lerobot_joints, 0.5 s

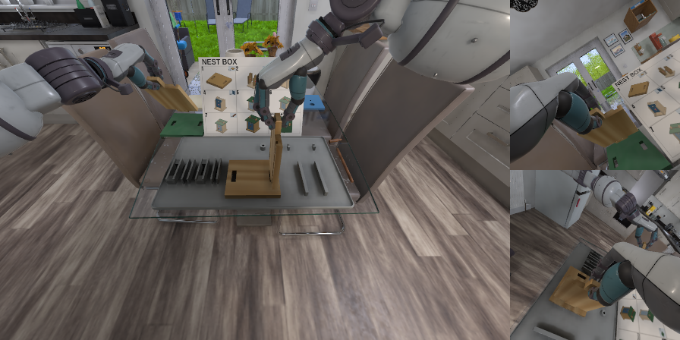R joints 133 47 -83 109 116 -67 -30, 660 -54 230, 0 0 -100, 0 100 0, 9, tips 21 41 153, 30 70 155, 6 71 155. L joints 107 68 -66 112 26 -37 60, 878 324 246, 66 -11 -74, -73 12 -67, 9, tips 22 -44 153, 30 -73 155, 6 -74 155. Torso joints 280. Base. Head 0 46. Camera 259 0 470, 69 0 -72, 0 -100 0
{"right_j1.pos": 132.9, "right_j2.pos": 47.0, "right_j3.pos": -83.0, "right_j4.pos": 108.5, "right_j5.pos": 115.7, "right_j6.pos": -67.1, "right_j7.pos": -29.8, "right_grip.pos": 8, "right_thumb_x.pos": 21.3, "right_thumb_y.pos": 41.0, "right_thumb_z.pos": 153.0, "right_index_x.pos": 30.4, "right_index_y.pos": 70.2, "right_index_z.pos": 154.5, "right_middle_x.pos": 6.0, "right_middle_y.pos": 71.1, "right_middle_z.pos": 154.5, "left_j1.pos": 106.9, "left_j2.pos": 68.5, "left_j3.pos": -65.8, "left_j4.pos": 111.6, "left_j5.pos": 26.4, "left_j6.pos": -37.4, "left_j7.pos": 60.2, "left_grip.pos": 8, "left_thumb_x.pos": 22.0, "left_thumb_y.pos": -43.6, "left_thumb_z.pos": 153.2, "left_index_x.pos": 30.4, "left_index_y.pos": -73.0, "left_index_z.pos": 155.0, "left_middle_x.pos": 6.4, "left_middle_y.pos": -73.5, "left_middle_z.pos": 154.6, "t1.pos": 279.8, "forward.pos": 0.0, "left.pos": 0.0, "turn_left.pos": 0.0, "pan.pos": 0.1, "tilt.pos": 46.0}

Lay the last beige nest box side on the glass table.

{"right_j1.pos": 135.9, "right_j2.pos": 53.3, "right_j3.pos": -81.3, "right_j4.pos": 110.5, "right_j5.pos": 114.8, "right_j6.pos": -64.2, "right_j7.pos": -24.9, "right_grip.pos": 0, "right_thumb_x.pos": 23.3, "right_thumb_y.pos": 62.0, "right_thumb_z.pos": 146.0, "right_index_x.pos": 29.5, "right_index_y.pos": 55.7, "right_index_z.pos": 148.7, "right_middle_x.pos": 6.7, "right_middle_y.pos": 63.7, "right_middle_z.pos": 150.5, "left_j1.pos": 106.8, "left_j2.pos": 68.5, "left_j3.pos": -65.7, "left_j4.pos": 111.7, "left_j5.pos": 26.1, "left_j6.pos": -37.3, "left_j7.pos": 60.4, "left_grip.pos": 0, "left_thumb_x.pos": 24.5, "left_thumb_y.pos": -63.5, "left_thumb_z.pos": 146.2, "left_index_x.pos": 29.3, "left_index_y.pos": -57.8, "left_index_z.pos": 149.4, "left_middle_x.pos": 6.3, "left_middle_y.pos": -66.1, "left_middle_z.pos": 151.3, "t1.pos": 280.0, "forward.pos": -0.1, "left.pos": 0.0, "turn_left.pos": 0.0, "pan.pos": 0.1, "tilt.pos": 45.9}
